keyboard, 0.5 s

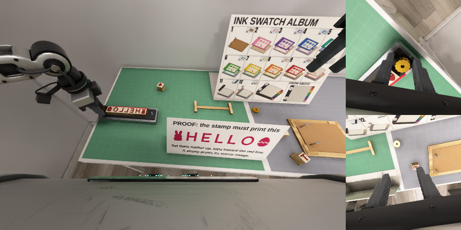R 373 178 246, 0 100 0, 100 0 -3, 47. L -283 372 251, 0 100 0, -47 0 88, 34. Base. Head 0 59. Camera 419, 0 86 52, 100 0 0

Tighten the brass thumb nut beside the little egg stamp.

L> q3 x4
